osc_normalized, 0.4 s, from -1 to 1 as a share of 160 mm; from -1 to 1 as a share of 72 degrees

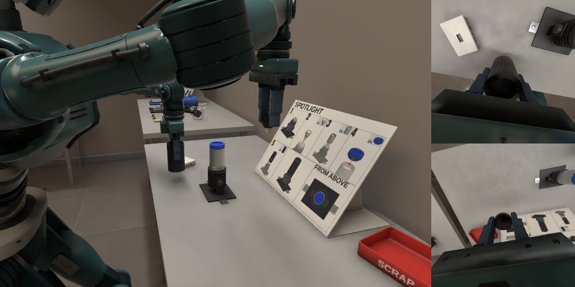R 504 -181 292, 0 0 -100, 0 100 0, 34. L 379 210 98, 0 0 -100, -6 -100 0, 56. Base. Camera 209 -683 419, 32 90 -30, 94 -33 0

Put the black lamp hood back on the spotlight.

[0.000, 0.000, 0.000, 0.000, 0.000, 0.000, 0.49, -0.001, -0.002, 0.355, 0.000, 0.000, 0.000, 0.16, 0.000, 0.000, 0.000]
